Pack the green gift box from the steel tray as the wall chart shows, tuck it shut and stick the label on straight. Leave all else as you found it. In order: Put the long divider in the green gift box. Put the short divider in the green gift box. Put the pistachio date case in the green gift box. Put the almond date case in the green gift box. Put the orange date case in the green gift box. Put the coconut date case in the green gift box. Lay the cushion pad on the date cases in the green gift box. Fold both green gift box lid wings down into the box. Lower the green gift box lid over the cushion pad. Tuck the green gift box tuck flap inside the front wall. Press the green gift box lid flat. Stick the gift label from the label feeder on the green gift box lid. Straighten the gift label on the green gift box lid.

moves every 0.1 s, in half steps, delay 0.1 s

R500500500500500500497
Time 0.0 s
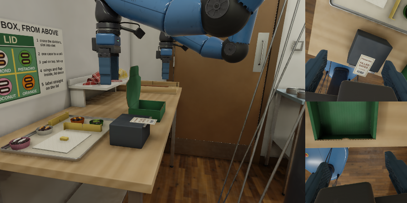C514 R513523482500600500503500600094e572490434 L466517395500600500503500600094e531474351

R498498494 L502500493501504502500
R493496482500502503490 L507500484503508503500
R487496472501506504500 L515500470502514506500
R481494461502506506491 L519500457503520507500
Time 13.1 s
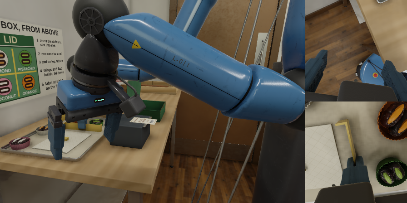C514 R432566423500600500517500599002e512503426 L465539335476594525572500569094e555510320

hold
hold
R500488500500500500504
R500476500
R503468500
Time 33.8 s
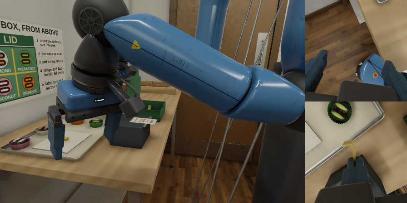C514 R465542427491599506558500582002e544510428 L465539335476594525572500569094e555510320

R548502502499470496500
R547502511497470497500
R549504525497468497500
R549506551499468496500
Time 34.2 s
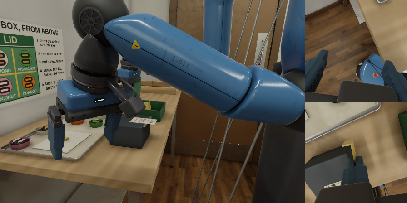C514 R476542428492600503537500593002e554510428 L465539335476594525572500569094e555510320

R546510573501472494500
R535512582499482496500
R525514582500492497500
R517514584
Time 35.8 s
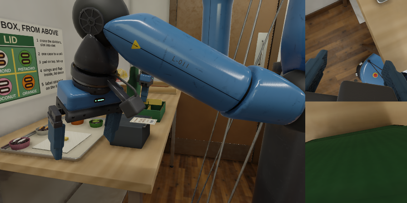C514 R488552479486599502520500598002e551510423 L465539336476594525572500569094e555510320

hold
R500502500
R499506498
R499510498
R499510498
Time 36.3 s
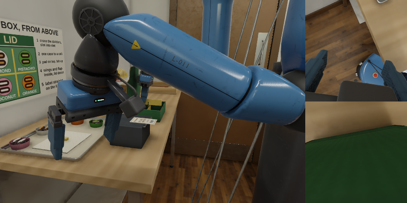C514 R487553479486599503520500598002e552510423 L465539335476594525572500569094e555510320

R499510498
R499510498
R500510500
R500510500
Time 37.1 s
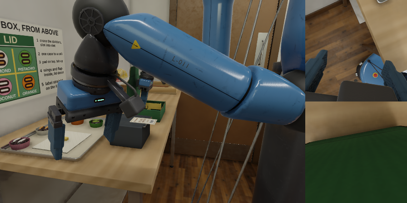C514 R487557479486599503520500598002e552510422 L465539335476594525572500569094e555510320

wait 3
R498502501
R498504501
R498506501
R501506502
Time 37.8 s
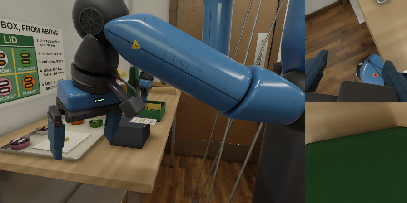C514 R487558479486599503520500598002e552510422 L465539335476594525572500569094e555510320

R501506502
R500506500
R500506500
R500506500
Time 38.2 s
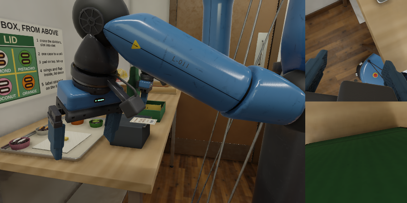C514 R487559479486599503520500598002e552510422 L465539335476594525572500569094e555510320

R500506500
R500504500
R500504500
R500506500
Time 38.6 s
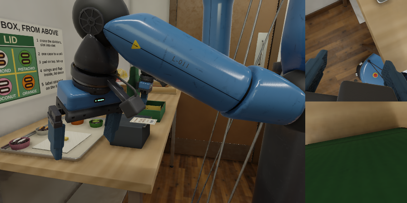C514 R487561479486599503520500598002e552510422 L465539335476594525572500569094e555510320

R502506499
R502506499
R500504500
R500504500
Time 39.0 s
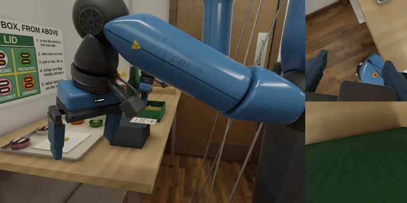C514 R487562479486599503520500598002e552510422 L465539335476594525572500569094e555510320

R500504500
R500506500
R500506500
R500506500
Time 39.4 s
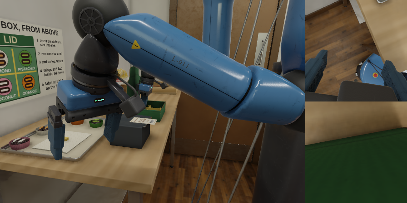C514 R487563479486599503520500598002e552510422 L465539335476594525572500569094e555510320

R500506500
R500504500
R500504500
R500506500
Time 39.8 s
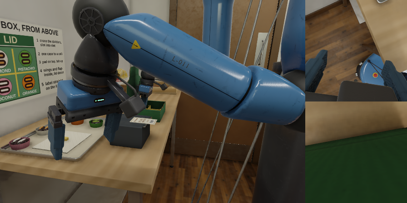C514 R487565479486599503520500598002e552510422 L465539335476594525572500569094e555510320

R500506500
R500500500
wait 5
R500500500500500500514
R501500502500500500513
hold
hold
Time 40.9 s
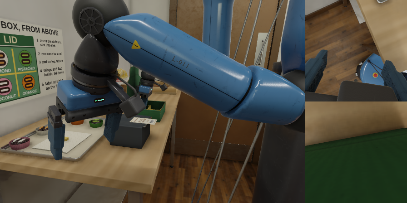C514 R487565479486599503520500598002e552510422 L465539335476594525572500569094e555510320

hold
hold
hold
hold
R502472499
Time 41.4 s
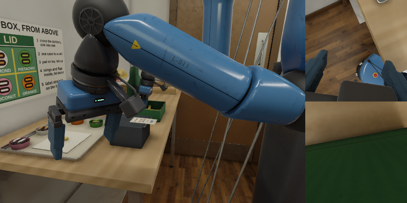C514 R487565479486599503520500598015e552510422 L465539335476594525572500569094e555510320

R504446499
R511442491499500493500
R514448486498500488500
R508468491
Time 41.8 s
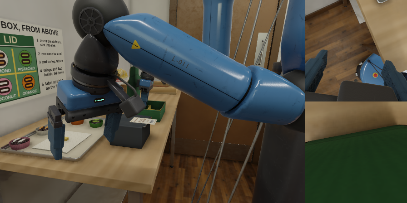C514 R488556478488599503520500598015e552510422 L465539335476594525572500569094e555510320

R502490496497500497500
hold
hold
hold
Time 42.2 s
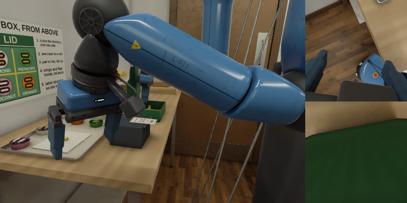C514 R489552477492600502520500598015e551510423 L465539335476594525572500569094e555510320

B499495495
B496485487
B493475479
B491468471
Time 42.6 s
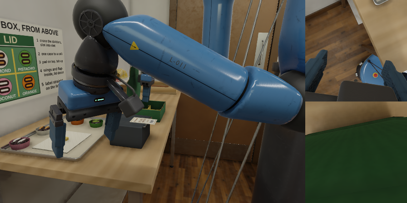C514 R491552480492600502521500598015e553510426 L465539339476594526573500568094e554510323

B489462465
R502502506 B488458462
B488457462
B488459463
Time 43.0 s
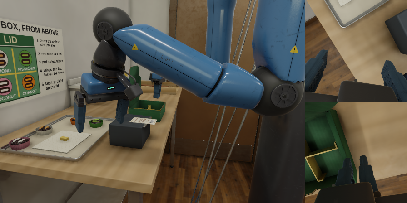C514 R506552506492600502531500595015e562510444 L466539368479594528580500560094e553510342

B489464467
B491470472
B494478480
B497488489
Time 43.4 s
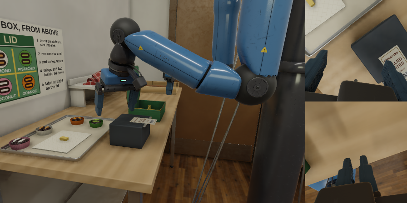C514 R524553528492600503541501591015e573510461 L470539395482594529586500552094e554510360

hold
hold
hold
hold
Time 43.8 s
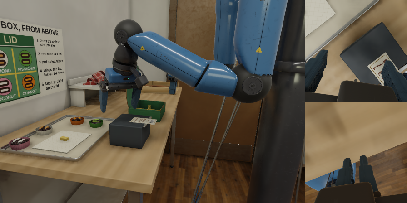C514 R528552532492600503543500590015e575510464 L471539400483594530587500550094e554510363

hold
hold
hold
hold
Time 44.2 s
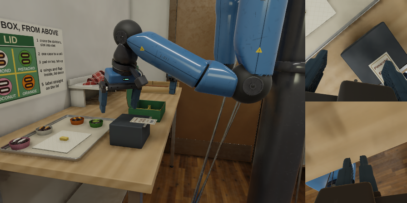C514 R528552532492600503543500590015e575510464 L471539400482594530587500550094e554510363

hold
L500500497
L502500493 B501498498
L503498485500498500500 B501496495
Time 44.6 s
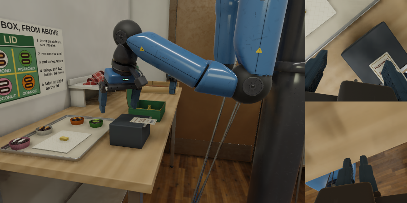C514 R528552531492600503543500590015e575510464 L471539399483594530587500550094e554510363

L505498478500496500500 B502494492
L507500471500496500500 B503492490
L507500464500496500500 B504490489
L506500457500494500500 B505489487
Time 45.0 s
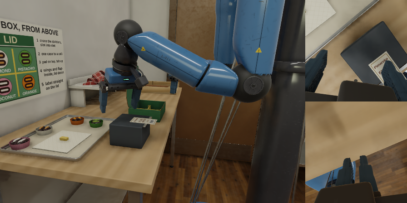C514 R530552535492600504545500590015e576510467 L471539400483594531587500550094e555510366

L510500451499494498500 B505488485
L510500448497494500500 B505488484
L510500446498492501500 B505487483
L512500444500492500500 B506486482
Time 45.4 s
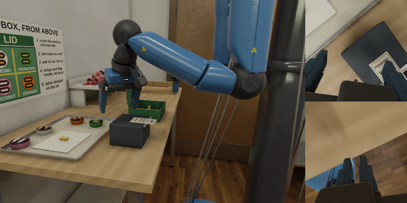C514 R534552543493600504549500587015e577510473 L471539399483594530587500550094e556510373

L512500444500494500500 B506485482
L512500444500494500500 B506486483
L510500448499492498500 B505487484
L508500450497492500500 B505488484
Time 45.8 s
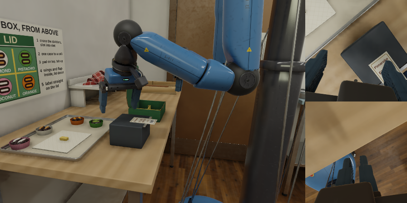C514 R540552552493600504553500585015e579510480 L471539399483593531587500550094e557509383

L509500454498494501500 B505488485
L509500460500496500500 B504490487
L506500467500496500500 B503491490
L504500473 B503493492
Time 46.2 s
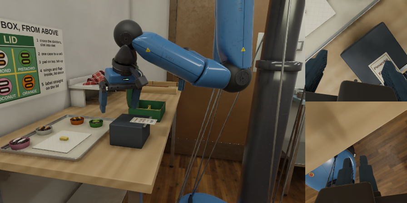C514 R545552559493600505557500582015e581510485 L471539400483594530587500550094e556509392

L504500479500498500500 B503495494
L503500487 B501498496
L501500494
hold
